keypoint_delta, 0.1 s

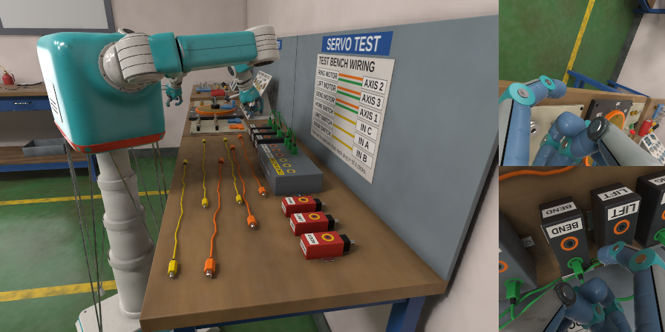R 28 265 1176, 32 91 28, 67 -42 61, 0, tips 0 26 79, 28 0 123, 0 28 123, 15 0 93. L -402 264 1480, -36 72 59, -89 -46 2, 0, tips 0 -26 78, 28 0 123, 0 -28 123, 15 0 93. Base. Camera 1256, 0 39 92, 100 0 0

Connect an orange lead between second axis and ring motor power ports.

R491494499504504478501506483t500497506i500500500m500500500r504500492 L500503503499500499500500500t500502506i500500500m500500500r503500491 B500500500
